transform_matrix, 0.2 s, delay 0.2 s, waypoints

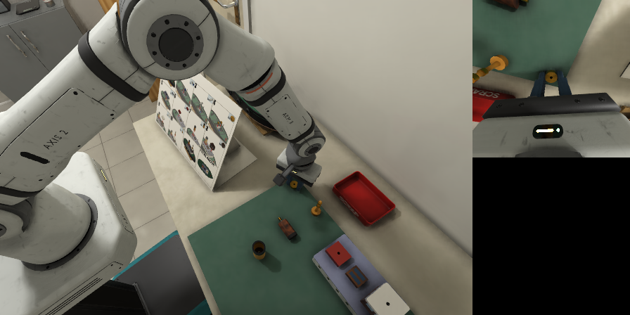R 603 -183 24, 0 1 -100, -25 97 1, 23. Base. Camera 307 -386 675, 28 50 -82, 79 -60 -10
matrix: -0.967 -0.254 -0.002 0.603 -0.254 0.967 0.005 -0.183 0.001 0.006 -1.000 0.024; gripper: 0.023
base: 0.000 0.000 0.000

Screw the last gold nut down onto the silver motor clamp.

matrix: -0.968 -0.252 -0.002 0.603 -0.252 0.968 0.010 -0.183 -0.001 0.010 -1.000 0.030; gripper: 0.013
